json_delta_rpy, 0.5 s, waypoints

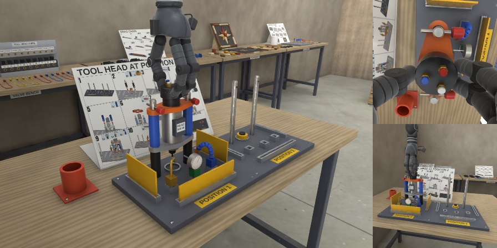R 791 -30 1047, 0 0 -100, -98 -18 0, 47, tips 0 -35 176, 15 35 178, -15 34 178. Base. Camera 180 291 1213, 80 -48 -36, -51 -86 0

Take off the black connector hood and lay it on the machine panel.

{"arm": {"position": {"x": -4.0, "y": -3.1, "z": 28.7}, "grip": 0.21, "thumb": {"thumb_x": 0.0, "thumb_y": 10.2, "thumb_z": -2.2}, "index": {"index_x": 0.0, "index_y": -9.9, "index_z": -2.0}, "middle": {"middle_x": 0.0, "middle_y": -8.9, "middle_z": -2.0}}, "base": {"forward": 0.0, "left": 0.1, "turn_left": 0.0}}
